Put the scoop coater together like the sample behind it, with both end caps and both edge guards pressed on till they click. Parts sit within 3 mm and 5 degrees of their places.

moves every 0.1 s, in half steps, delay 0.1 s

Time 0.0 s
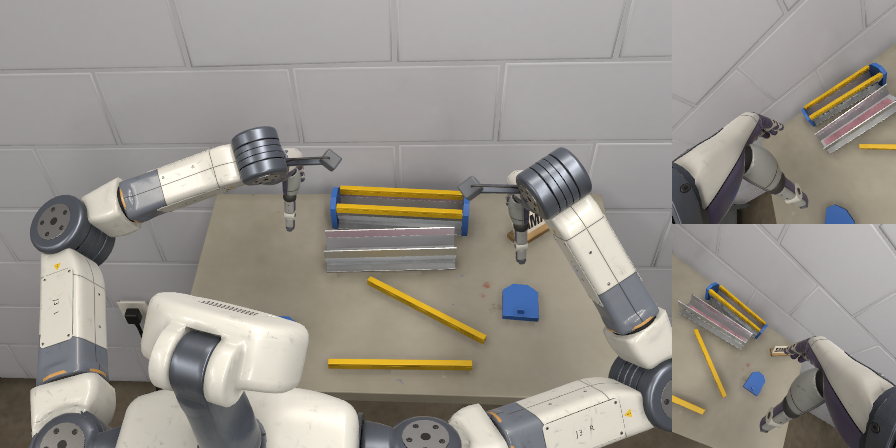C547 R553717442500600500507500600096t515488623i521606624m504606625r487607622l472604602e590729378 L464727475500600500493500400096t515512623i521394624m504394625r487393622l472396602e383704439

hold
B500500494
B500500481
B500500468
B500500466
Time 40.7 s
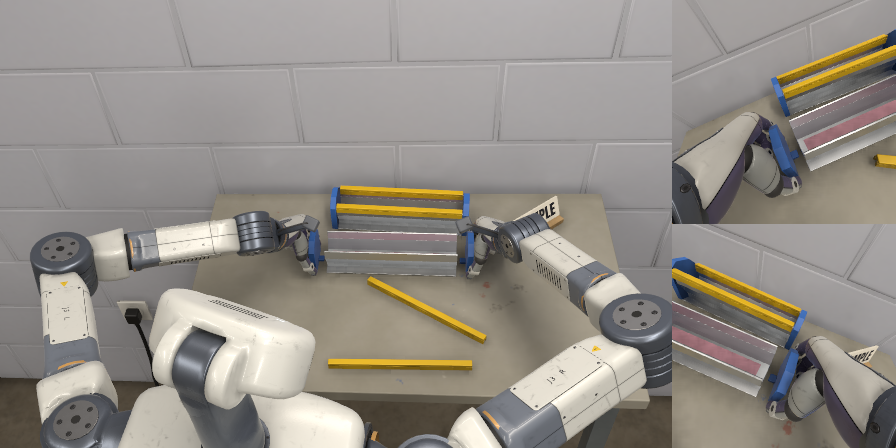C547 R544786486466594503510500599041t515508624i515583625m506545563r490542557l478541552e585714387 L467787494534594497490500400040t515491624i514416625m506455563r490458556l478458551e371728442

R488502501 L514502500r500499500
R487502502 L516502499e516496506
R487502499 L513502498e516496506
R489502498 L511502498e509498503
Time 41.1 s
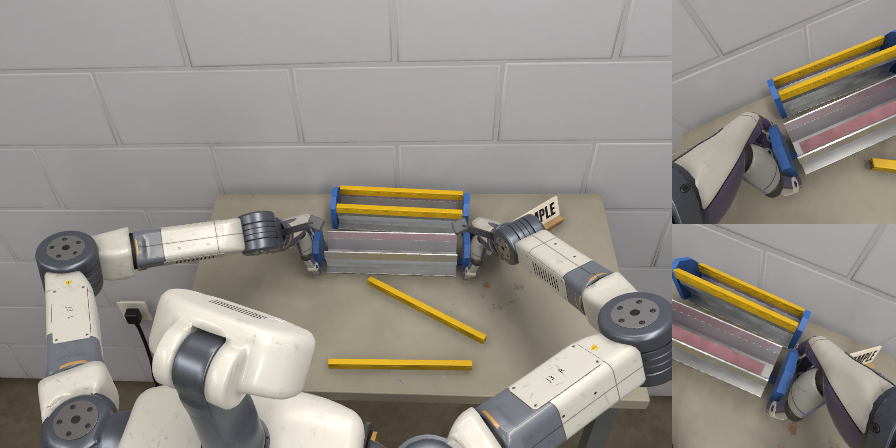C547 R542787486466594503510500599040t514508624i515583625m506545563r490543556l478542551e584714387 L469787494534594497490500400040t515491624i514416625m506455563r490458556l478458551e373727443

Rt504522498i502478497
hold
hold
R498502501
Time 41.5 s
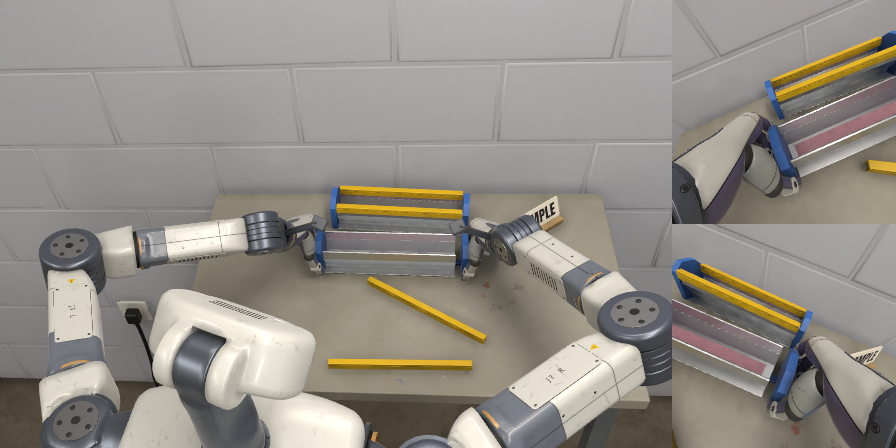C547 R542787486466594503510500599040t514509624i515584625m506545563r490543556l478542551e584713387 L470787493534594497490500400040t515491624i514416625m506455563r490457556l478458551e373727443

R503502501
R502504503500502500500
R499504503500504500500
R495502503
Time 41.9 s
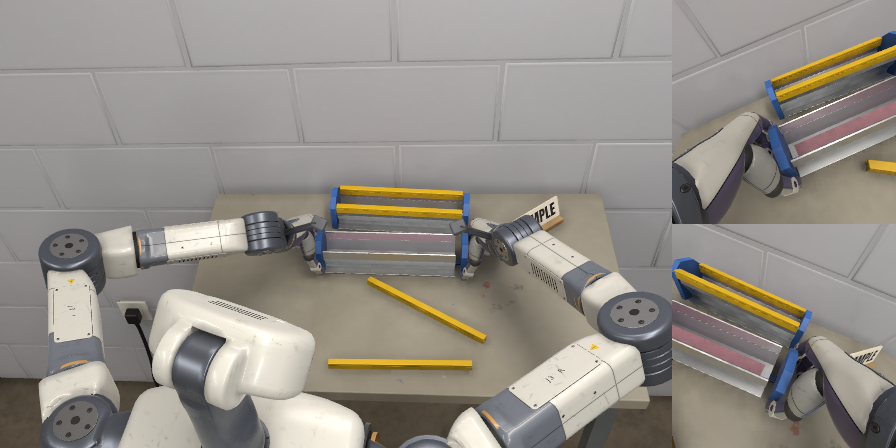C547 R542787486466594504511500599041t516508624i515583625m506545563r490543556l478542551e584714388 L470787493534594497490500400040t515491624i514416625m506455563r490457556l478458551e373727443

R491502501
R489500502
R489500502
R491500501
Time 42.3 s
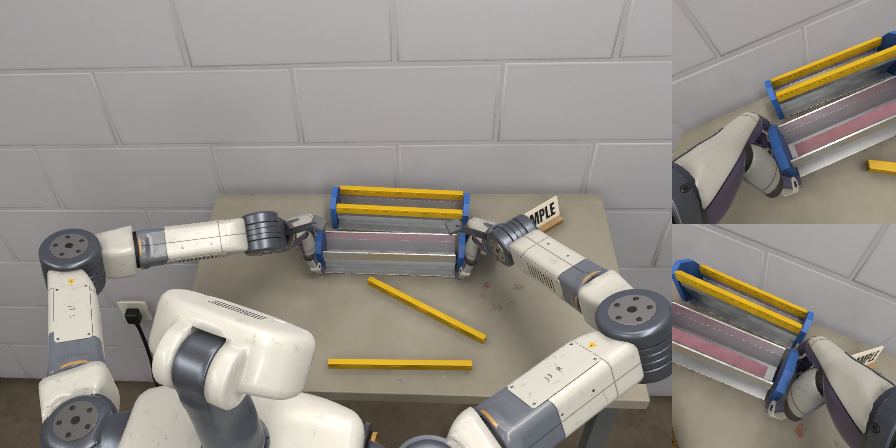C547 R540787486466594504512500599041t517508624i515583625m506545563r490543556l478542551e583713388 L470787493534594497490500400040t515491624i514416625m506455563r490457556l478458551e373727443

Rt500522497
hold
hold
R500502500 L503504501
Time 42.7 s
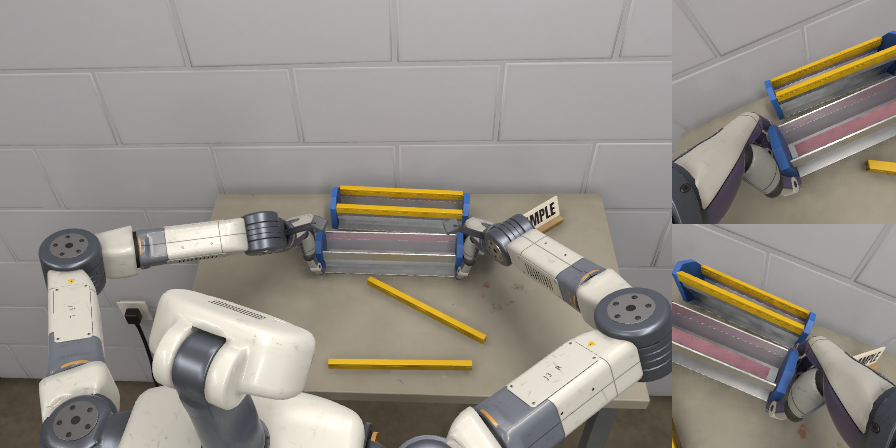C547 R539787486466594504512500599040t515508624i515583625m506545563r490543556l478542551e583713389 L470787493534594497490500400040t515491624i514416625m506455563r490457556l478458551e373727443

Re498494501
R497502499 L507504500
R494502502 L510504501
R491502501 L512504499
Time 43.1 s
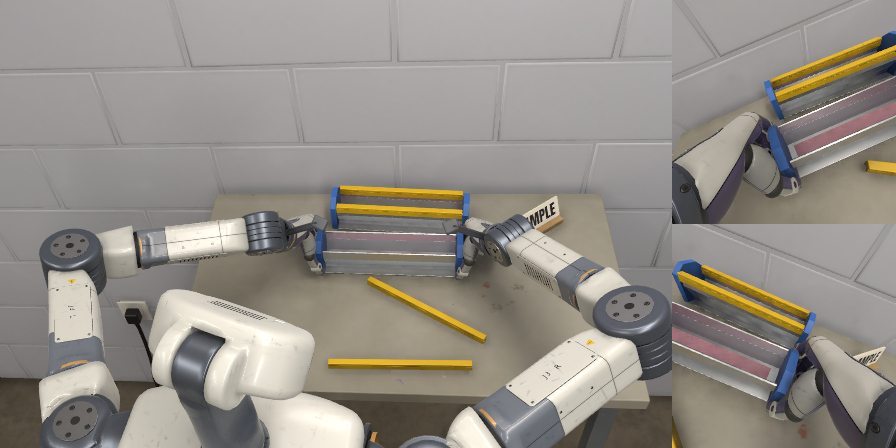C547 R539787486466594504512500599040t514508624i514583625m506545563r490543556l478542551e583712389 L471787494534594497490500400041t513492624i514417625m506455563r490457556l478458551e374727443

L510504501
hold
Rt504522498 Lt505477498
R501504502 L502504499
R506504501 L494504499
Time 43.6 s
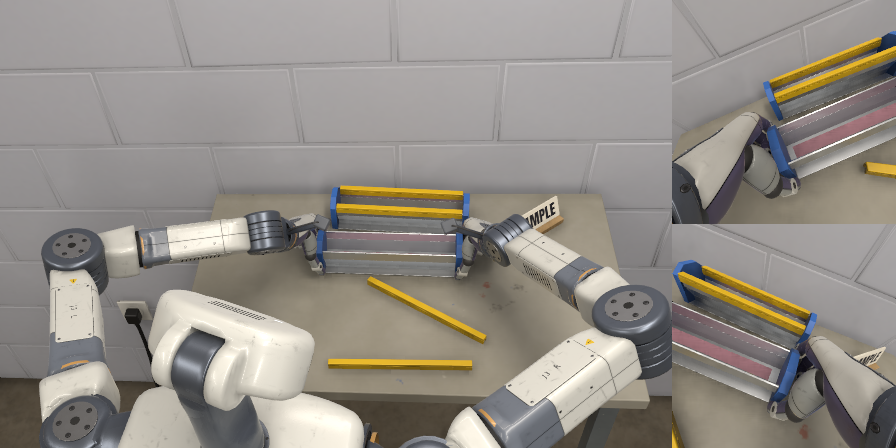C547 R539787486466594504512500599040t513508624i514583625m506545563r490543556l478542551e583712389 L471787494533594497490500400041t513492624i513417625m506455563r490457556l478458551e374727443

R507504500 L492504498
R507504500 L493504500
R507502500
Lt500478498
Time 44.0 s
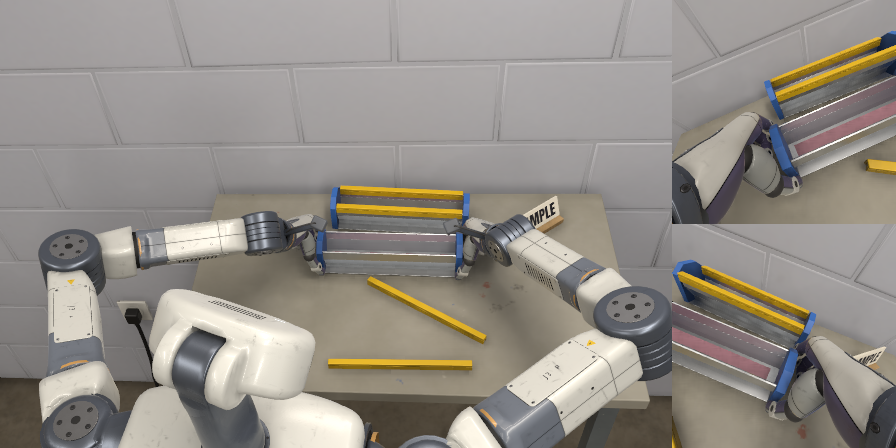C547 R540787486466594504511500599041t516508624i516583625m506545563r490543556l478542551e583713389 L470787493534594497490500401040t516491624i515416625m506455563r490457556l478458551e373728443

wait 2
R503504501t500511500i500489500 L498504501t500489499i501511499
R501500502t499500500i500499500 L501500502t501500500i500501500
R503488501t500498500i500502500 L499486503t500502500i500498500
R506470501t500496500i500504500 L497466502t500504500i500496500
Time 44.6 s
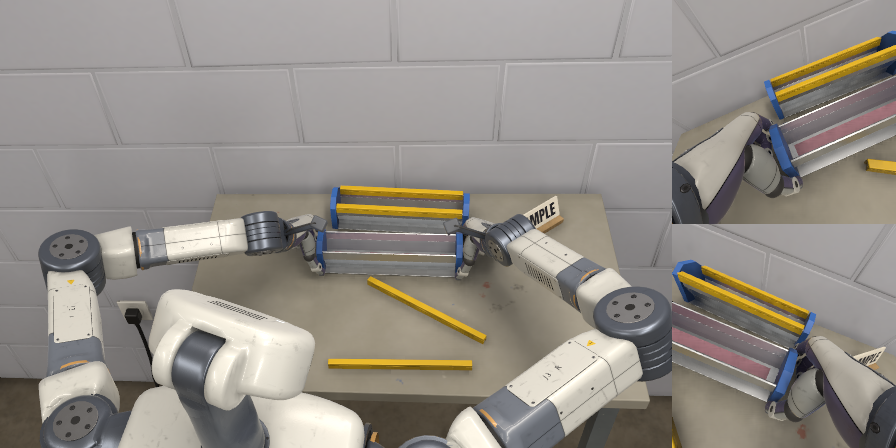C547 R540786486466594504512500599043t516506624i516585626m506545563r490543556l478542551e583712389 L470786493534594496490500401043t516493624i515415625m506455563r490457556l478458551e373727443

R509436503t500492500i500509500m500499503r500499502l500499501e504492495 L494428502t500508500i500491500m500501503r500501502l500501501e489458498
R511410495500502500500t500492500m500499506r500497503l501498505e506466479 L497400495500502500500t499508500m500501506r500503503l501503503e490444499
R511408466501510497500t500496500r500498506l500499503 L526404473501512502500t499504500i500496500m500500507r500502506l500501504e508448502
R512424435501522497500t499500500m500500506r500499504l501498505 L556432451501524504500m500500506r500501504l501501503e529462507
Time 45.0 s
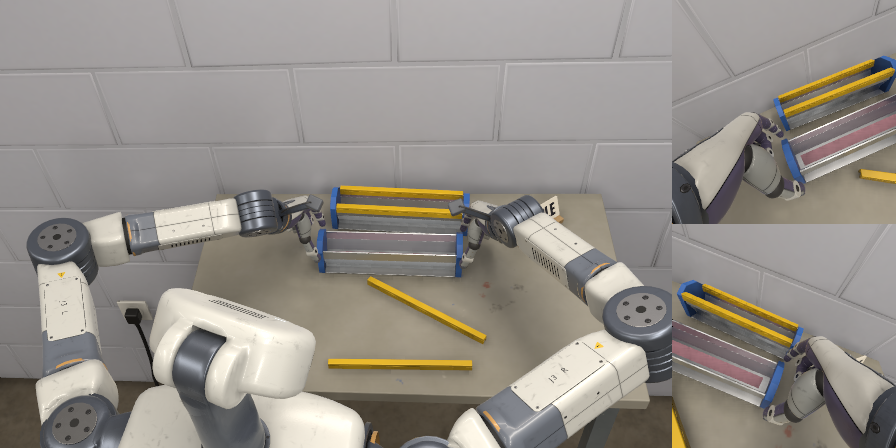C547 R542771484467594505515500599055t516498624i516593626m506543568r490540559l478541554e585706383 L471769492533594496487500401055t516501624i515406625m506456568r490460559l478461554e372718443

R512456406498532497500t499502500i499500500m500500506r500500503l500500503e536496414 L584464435502534506500m500500506r500500503l500499504e548476514
R512486389497536495500r500500502e539522407 L595490430502538506500t500499500r500500502l501501504e562490517
R508502382497538492500t500501500r500500502l500500502e533526413 L602502430502540506500r500500502l501501504e570496516
R502510384497540492500r500500502e524524424 L602504432502538506500r500500502e577498514
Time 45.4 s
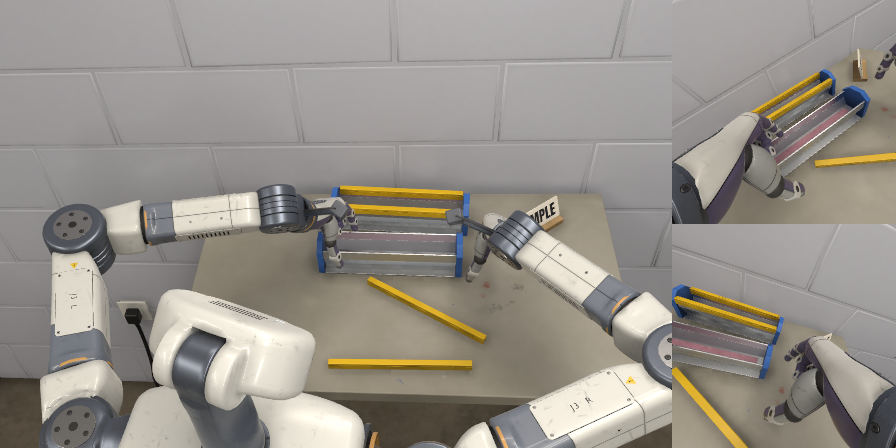C547 R544765463472595512538500592053t515500624i515593626m506543574r490540563l478540557e593707365 L489765478527596489462500407053t515500624i515407625m506456574r490460563l479461558e384715445

R497522394497536495500r500500502e516524441 L595514434501534504500r500500502l500500501e576504510
R495536412495530496500r500500502l500500501e511526462 L583528445502530503500r500500502e572512507
R487550441496520498500e506526487 L565546461501522502500
R482558469496510498500e501522512 L546558479501512502500
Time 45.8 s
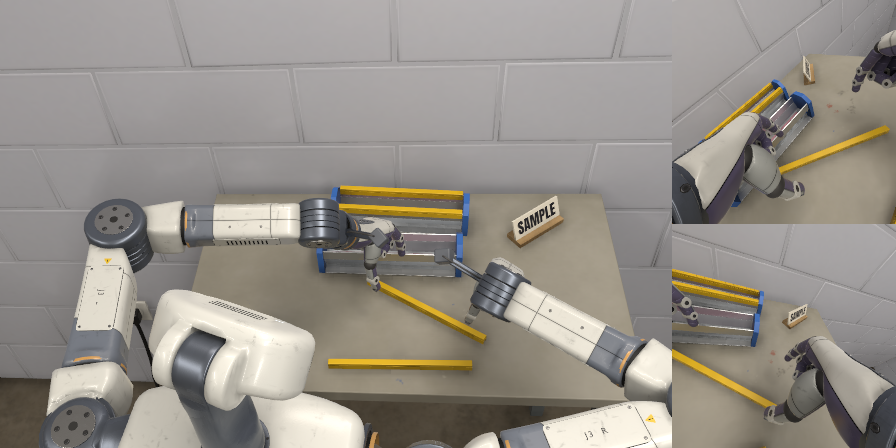C547 R543771445478596516557499582053t515500624i515593626m506543574r490540565l478540559e595713356 L507770466521597485443500418053t515500624i515407625m506456574r490460566l478461559e399717447

R482556488497504499500l501499501 L528558491500506500500
R485546496 L518550498
R491530497 L509534499
R494518499 L504518499
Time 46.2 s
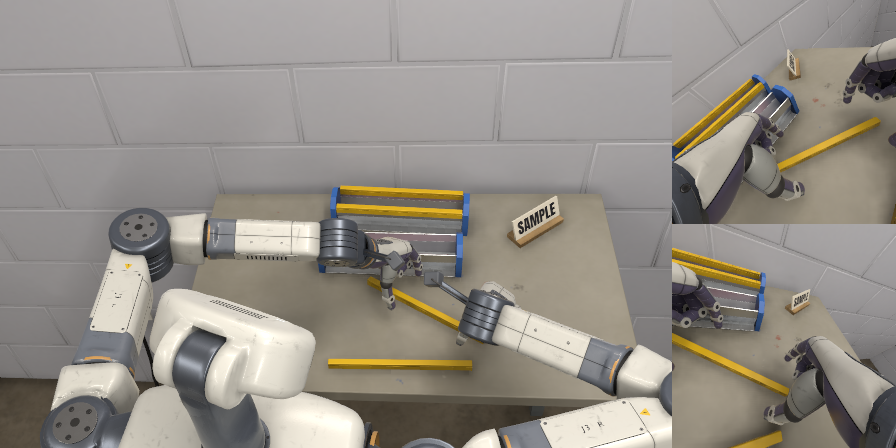C547 R540781443479597515559500581053t515500624i515593626m506543574r490540566l479539560e595715359 L511781465521597484441500419053t515500624i515407625m506456574r490460566l478461559e403723447

L500508500
hold
R500500500
L500500500
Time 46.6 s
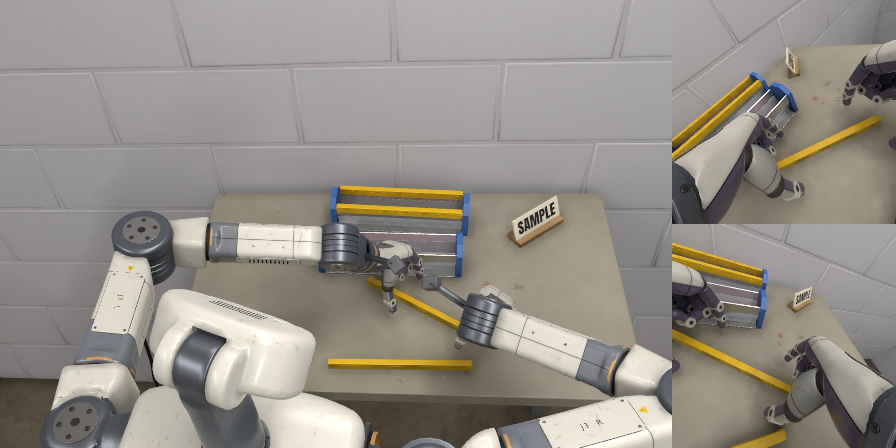C547 R540782443479597515559500581053t515500624i515593626m506543574r490540566l479539560e595715360 L511782465521597485441500419053t515500624i515407625m506456574r490460566l478461559e404724447

hold
R500506500t500512500i500489500 L500506500t500488500i500512500
R500516500 L499516498
R500524500t500512500i500490500 L499524498t500489500i500511500
R503526501t500510500i500489500 L499526498t500490500i500512500
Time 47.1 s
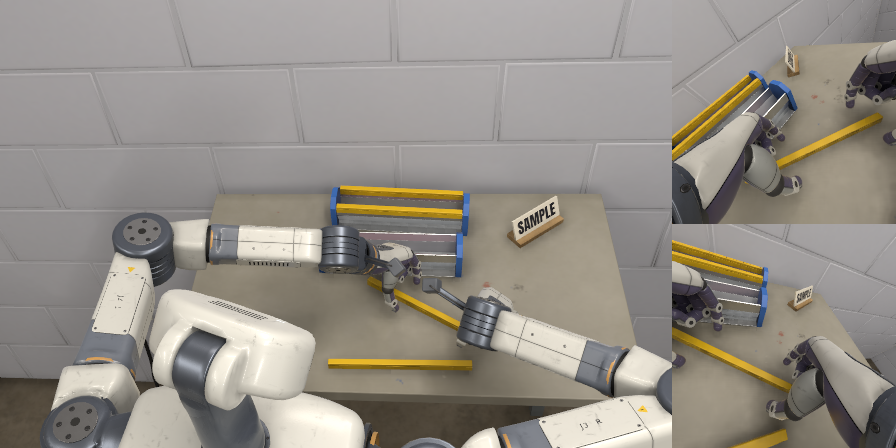C547 R540785443479597515559500581037t515511624i515583626m506543574r490540566l479539560e595716361 L511784464521597485441500419036t515489625i515418625m506456574r490460566l478461559e404725447

R502522499t500510500i500489500 L500522500t500490500i500512500
R500516500t500509500i500487500e501512502 L500516500t500491500i500512500
Rt500509500i500486500e502512499 L500508500t500491500i500513500
Rt501510500i501486500 Lt500490500i501513500
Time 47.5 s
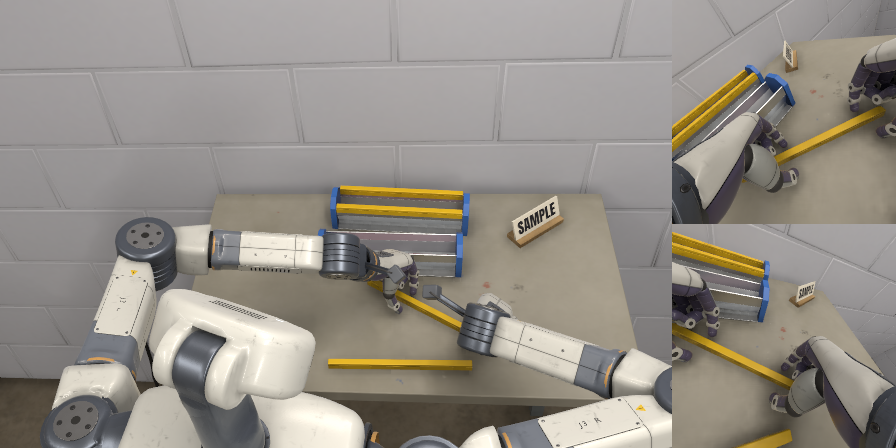C547 R540788443479597515559500581020t515521625i515569626m506543574r490540566l479539560e595718361 L511788464521597485441500419019t515478625i515433626m506456574r490460566l478461559e404727447

R500506500t501511500i501492500 Lt500489500i501507500
Rt500511500i501492499 Lt500488500i501506500
R499496503t500503499i501493498 L501494502t499497499i500505499
R501482509t501509497i502487496m500500498r500501498l500501498 L499478503500498500500t500493497i501511497m500500498r500499498l500500499e498478501
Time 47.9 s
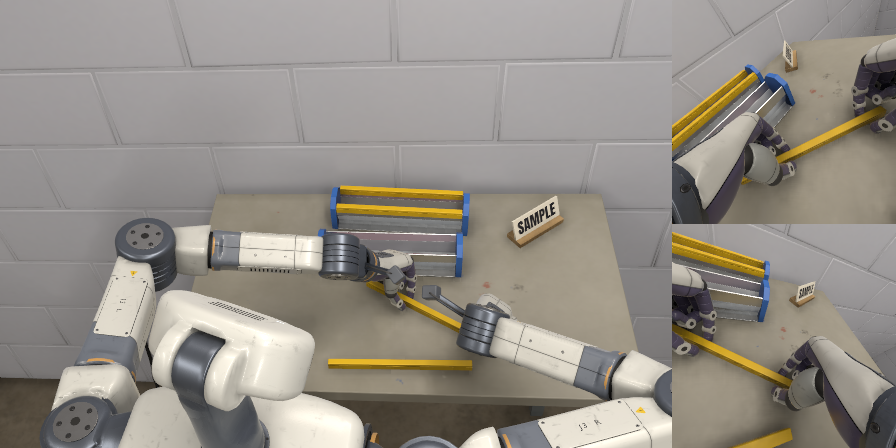C547 R540787443479597515559500581004t515531625i516558625m506543574r490540566l479539560e595718361 L511787464521597485441500419003t515467625i516442626m506456574r490460566l478461559e404727447

R500454514500496500500t501514495i503484494m500500497r500500497l500500497 L498448508500496500500t501488496i503516495m500500497r500500497l501500497
R497420517499494498500t501511497i502489497m500500497l501500497 L497418514500494500500t502485495i503515495m500500497
R493406533501488497500t500506499i500494499m500500497r500500497l501500497 L491408526499488498500t501485495m500500497r500500497l501499497
R488414565501478497500t500507498i500493498m500500497r500500497e489462534 L479420545499480498500t501484495i501515494m500500497r500500497l501499497
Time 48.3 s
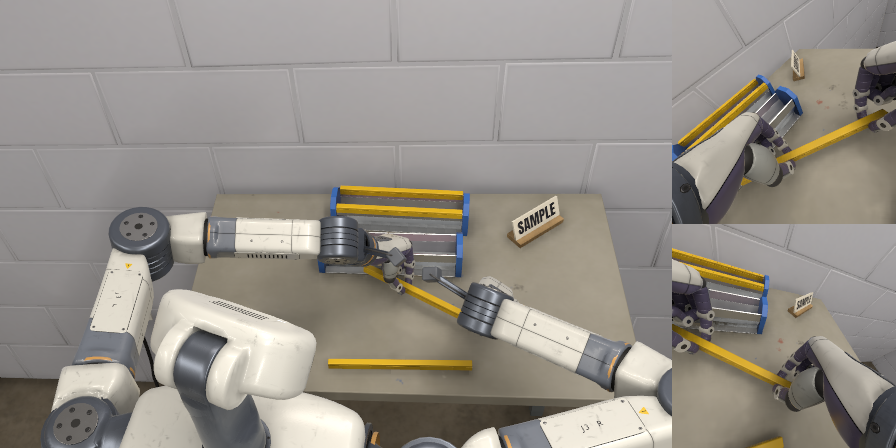C547 R540774447479597514555500583002t515532624i517554625m506544570r491540562l479539556e594715361 L510773467522596486445500416001t516467624i518445626m506456570r490460563l479461556e402719447

R485442594499472498500t501509497i501491497m500500497l500500498e479458559 L472450562499472498500m500500497
R482470610498468497500t501506498i501494498m500500497r500500497l500500498 L467474577498468497500m500500497r500500497l500500498
R480490611498466497500t501507498i501493497m500500497l500500498 L467492577498466497500t503487496i503514494m500500497l500500498
R478494611501466497500m500500497r499501498l500501498 L467498573499468496500t502488497i502513495m500500497r500499497l500500498e496496501
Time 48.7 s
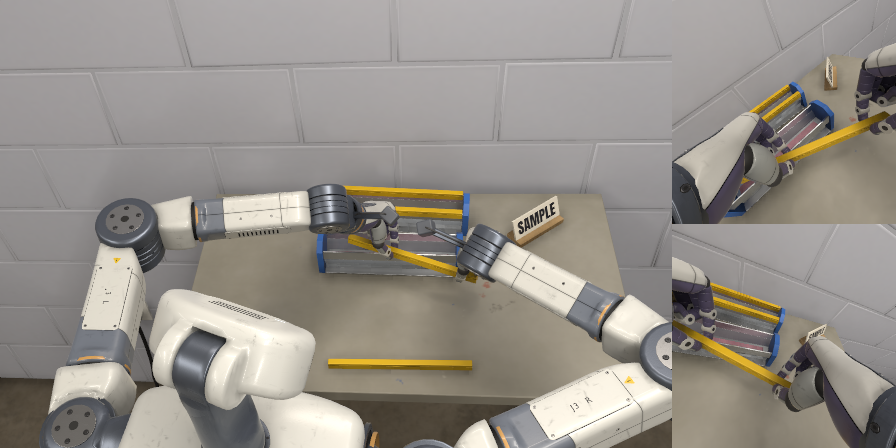C547 R536766468479597507535501594002t516532624i516554625m506544567r491540559l479540554e589708376 L504766482526596489465499406001t515467624i516445625m506456567r490460559l479460554e400716447

R480496604501470497500t501509498i502491497m500500497r499501498l500501498 L471500565501470497500t502489497m500500497l500499498
R482500592502474499500t501511497i502490496m500501498 L476504557501474497500i502512496
R485506575502480499500t501513497i502488496m500501498r500501499l500501499 L481508547499478498500t503489497i502511496m500499498r500499499
R488510558502484499500t501514496i502486495r500501499l500501499e471504546 L486510536500482500500t503490497l500499499
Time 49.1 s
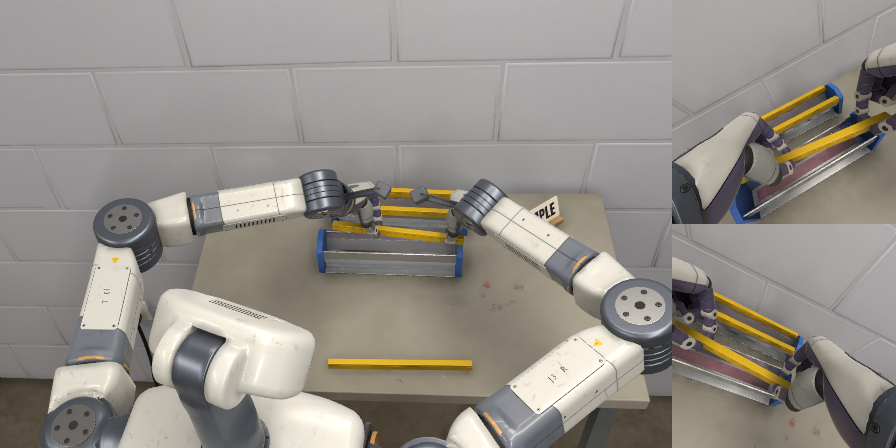C547 R533766487479598503517500599002t516532624i517554625m506545564r490541557l479541552e581707390 L498767494530595494483499401002t515467624i516445626m506456564r490459557l479459552e399716447

R491508544500488500500t501516495i502485494e476504535 L491508526502488499500t503491498i502509497r499499499
R496506527500492500500t502515495r500501499e484504523 L493508514502492499500t502492498i501508497r499499499
R497504514t502513496i503486494r500502499 L496506505r499499499
Rt501510497i502489496 Lt502493498
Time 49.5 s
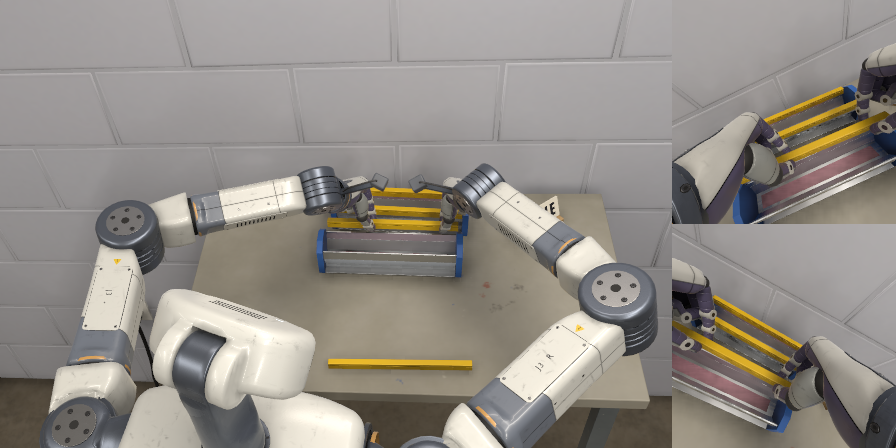C547 R531767494479598502511501599002t516532624i516554625m507545563r490542556l478541551e578708395 L496768498530595497490500401002t515468624i516445626m506455563r490458556l478458551e400717447

Rt500505499i501494498 Li501507498r500499500
Rt500504499i500496499m500500501r500500501 L500500500t502492498
Rl500500501 Lt502491497i501508497
Rm500500502r500499502
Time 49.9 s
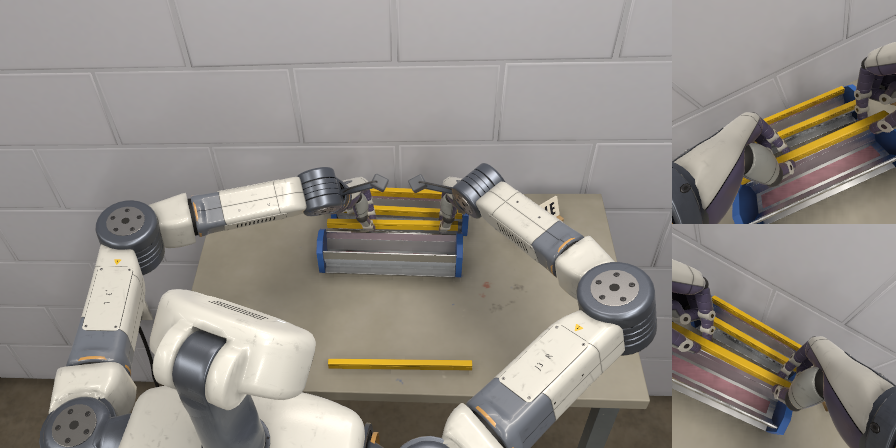C547 R531767494479598502511500599003t515531624i516555626m507545564r490543557l478541551e578708395 L496768498530595497490500401002t515468624i516445626m506455563r490457556l478458551e400717447

Rt501504499l501499502 Lt502493498
R501502502500498500500i501496498m500499502 L500504500500498500500t502491498i502509497
R501504504501496497500r500500501 L500510500501496497500t502487496i502513495
R499506506499496496500m500500502l500500501 L497514499499496496500t502485496i502514495
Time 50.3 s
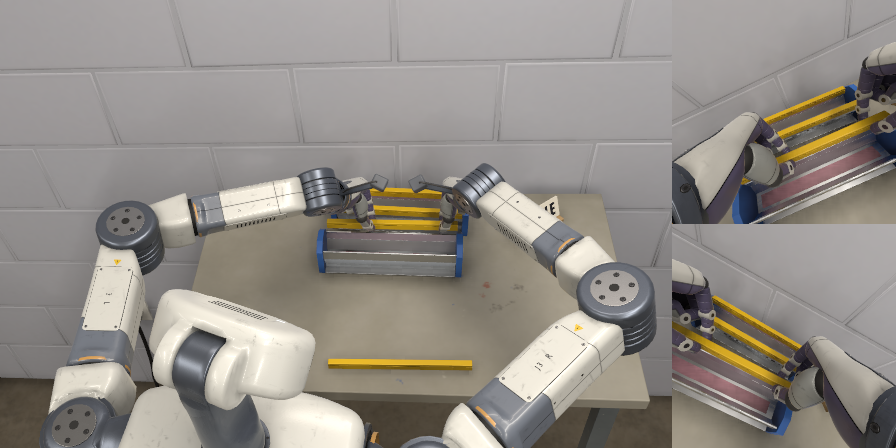C547 R532767494480598502510500600003t516531624i517555625m507544566r490542558l479540553e577708396 L496769498531595497491500400002t516468624i516445625m506455563r490457556l478458551e400718447

R496508505499496496500t501505498i501494498m500500501 L494514499
R495510503t501506498i501493498m500500499l500501500 L491512501t502486496
R494508502t501507498i501492498m500500498r500500499l500501499 L491508501t502489496i502513495
R497510499501502502500t500507499 L493508500t502491497i502511496
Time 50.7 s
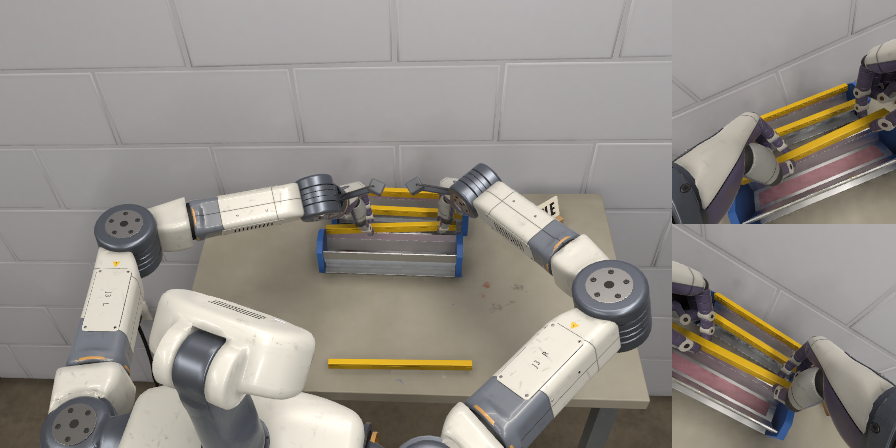C547 R531769495481598501508500600003t516531624i517554625m507544566r490542559l478541553e576709397 L495771498533595497492500400002t516467624i516445626m506455563r490457556l478458551e398719447

R502516499502502506500r499500498l500500499 L497512499501500504500t501493498i501509497
R504522499500500507500 L502514499501500509500i501508497
R506522501500500507500 L504514499501500509500i502509497
R506522501502500506500 L504514499500500507500t501491498
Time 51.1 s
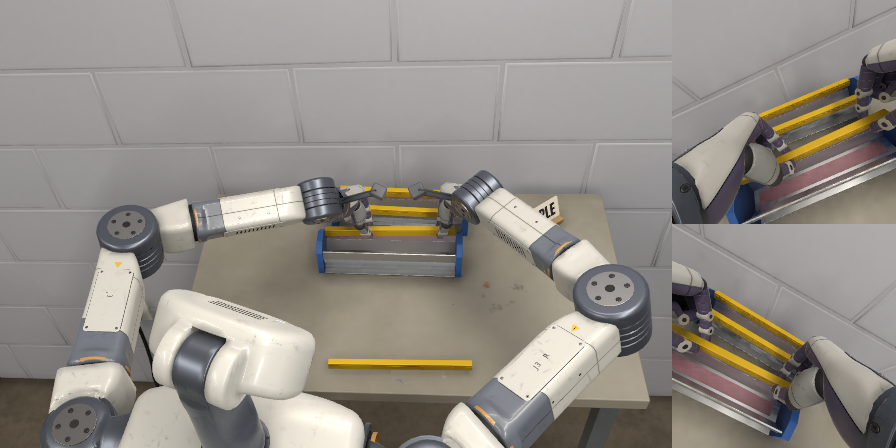C547 R531773495477597502508500600003t516531625i517554625m507544565r489542557l478541552e577711397 L495774498528596498492500400003t516468624i516445626m506455563r490457556l478458551e400720447

R503520501501500504500t500505498i501496498r500500501 L502514496
R502516499t500504499i500497499m500500501l501500501 L501512497e504496499
R500514500m500500502r500500502l501499501e498500501 L501512497e504498502
R500506500t500508498i501494498 L502508499t500494498i500509497
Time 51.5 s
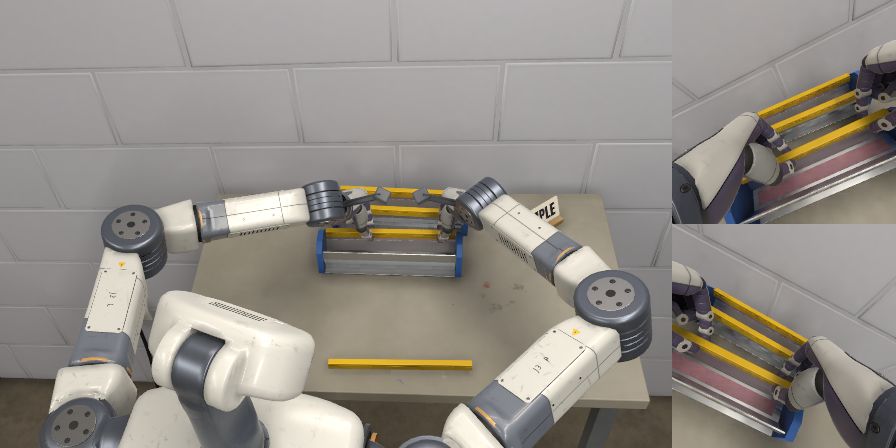C547 R531775495475597502508500600003t516531624i516554625m507544566r490542559l479541553e578713397 L495775498527596498492501400002t516467624i517445626m506455563r490457556l478458551e401719447

R500494500t500511497i502489496m500500499r500500499 L502500499i500508497
R500490500t500512497r500501498l500501499 L502494499t501495499m500500501r500500501l500500501
R498486501t500510497i501490496m500500497l500501498 L502492499t501493498
R498486501t500511497m500501498r500501498 L501490497t501491498i501509497
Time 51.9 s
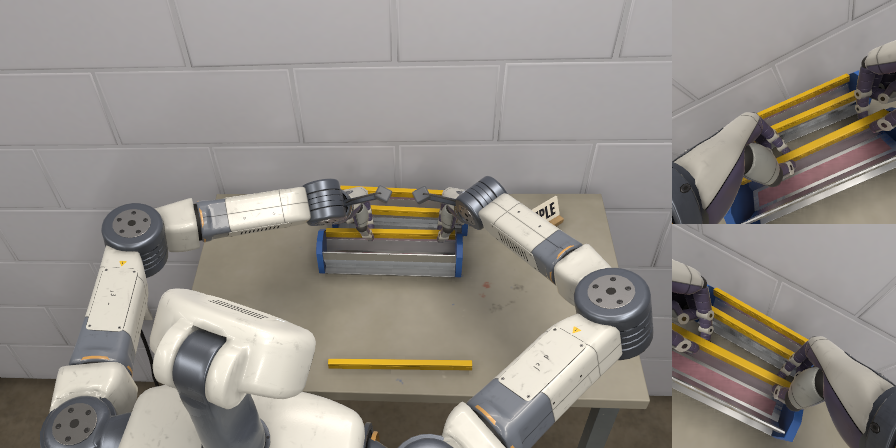C547 R531774495475597502508500600002t516531624i516554625m507544564r490543557l478541552e578712396 L495774498527596498492500400003t516468624i516446625m506455564r490457557l478458552e401719447

Rt501512497i502489496 Lt501490497r500500499
Rt501513496i502488495 Lm500500499l501500499
R500498500t501512496m500500499 Lt501492498
Rt501510497i502489496
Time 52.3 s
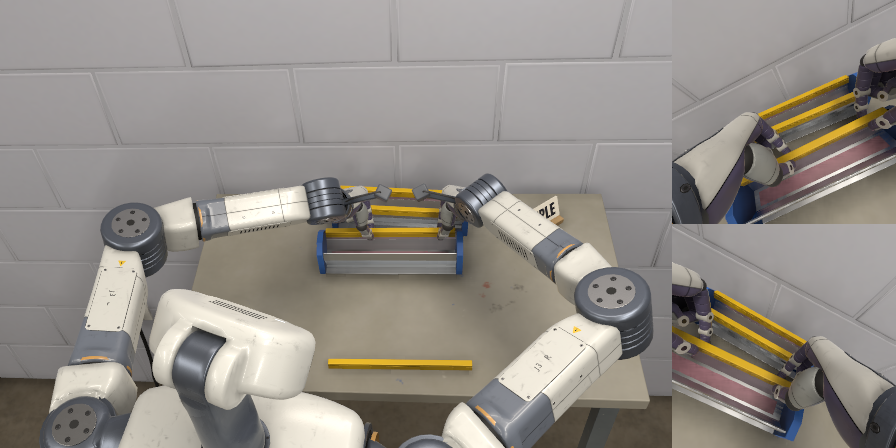C547 R531773495475597502508500600003t516532624i516554625m507545563r490543556l478541551e578712396 L495774498527596498492500400003t515468624i516446626m506455563r490457556l478458551e401719447

Ri502490496
Rt501513497i502489496 Lt501493498i501507497
Rt501513496 Li501507498l500500501
L500498500i501506498m500500501r500500501
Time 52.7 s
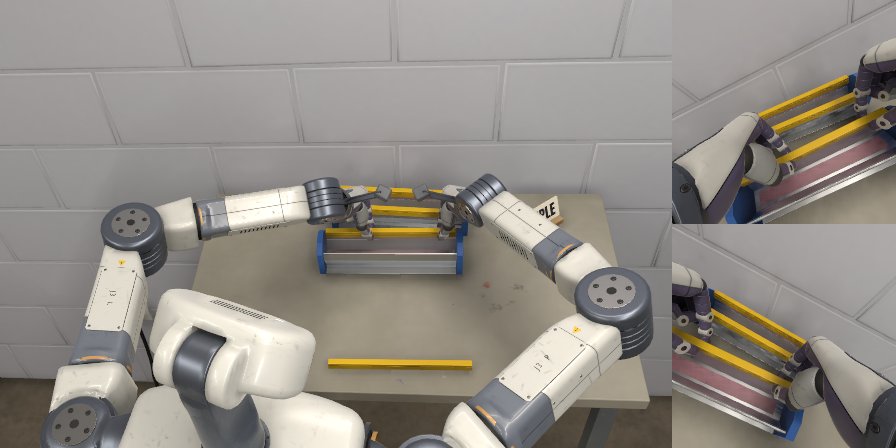C547 R531773495475597502508500600003t515532624i517554625m507545563r490543556l478541551e578712396 L495774498527596498492500400003t515469624i516446625m506455563r490457556l478458551e401719447

Rt501510497 Lt502490497i501508497
Rt501509497i502490496 L499498498t502491498
Lt501492498i501507497r500500499
Rt501508498i501491497 Lt501490497i501508497m500500499l500500499
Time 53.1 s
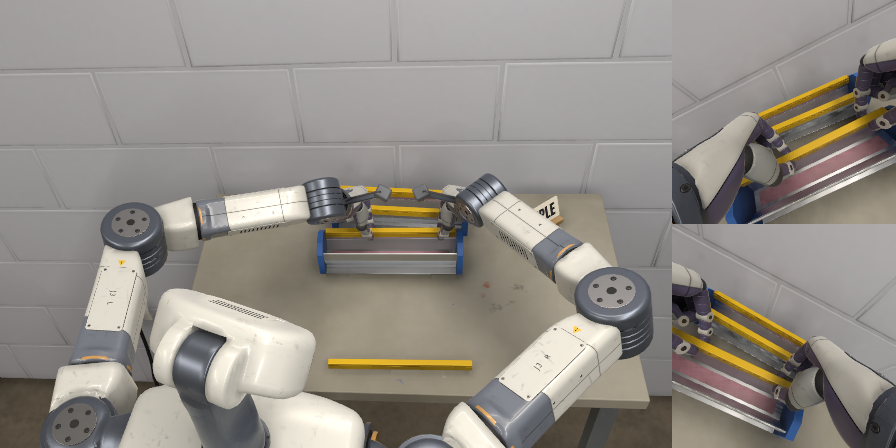C547 R531773495475597502508500600003t516531624i517553625m507545563r490543556l478541551e578712396 L495773498527596498492500400003t516469624i516446625m506455564r490457557l478458552e401718447

Rt501508498i501493498 Lt501491498i501506498
R500502500t500503499i500498499 L500502500t500497499i500502499m500500499r500500501l501500500
Rt500499500i500501500 Lt500501500i500499500m500500501r500500501l500500501
R500486500t500497500i500503500 L499484498t500504500i500497500m500500501
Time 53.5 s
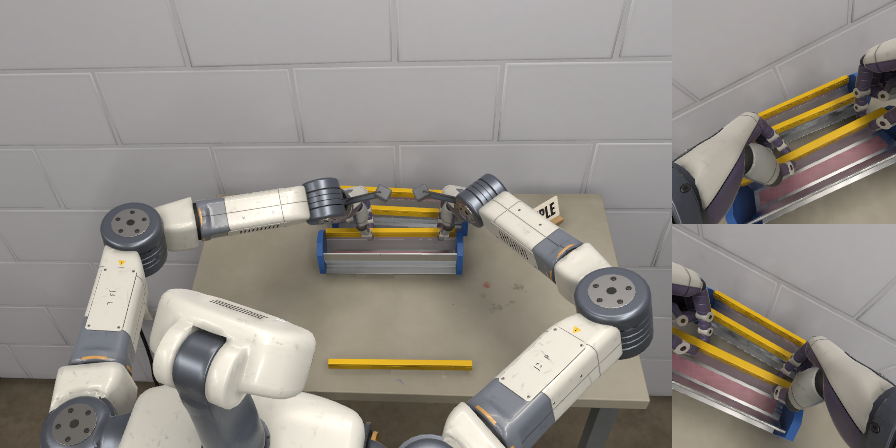C547 R531774495475597502508500600005t515530624i517555626m507545563r490543556l478541551e578712396 L495774498527596498492500400004t516469624i516445625m506455563r490457557l478458551e401719447

R499464496t500495500i500505500 L499462491t500505500i499495500
R496452462t500484500i499521499m500499505r500498503l500499502 L496450462t500516500i499480499m500502503r500501504l501502502
R492458423t500483500i499524500m500499504r500497504l501498505e534476443 L493456425t500517500i499476500m500501503l501501503e479462497
R490476391t500489500i499519500m500499508r500498506l500499504e546484424 L492476395501498502500t500512500i500481500m500503505l501503504
